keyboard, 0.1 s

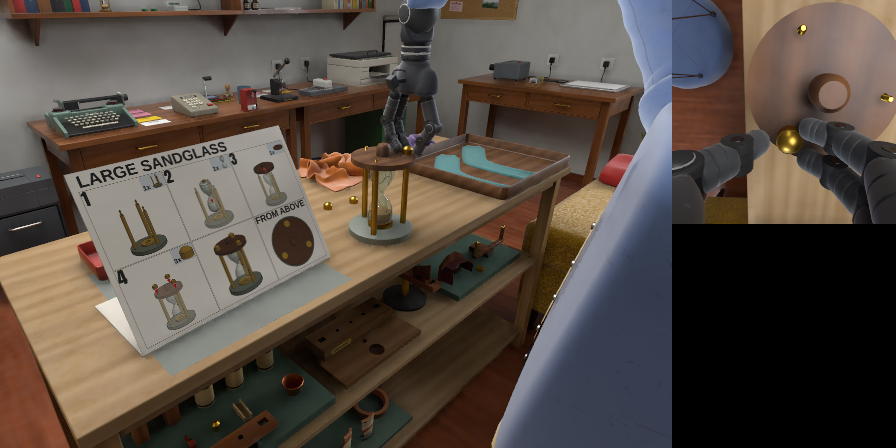R 163 278 973, 0 100 0, -66 0 75, 25, tips 0 -24 176, 15 23 178, -15 23 178. Base. Camera 493, 0 44 90, 100 1 0

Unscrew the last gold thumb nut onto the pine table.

> x8
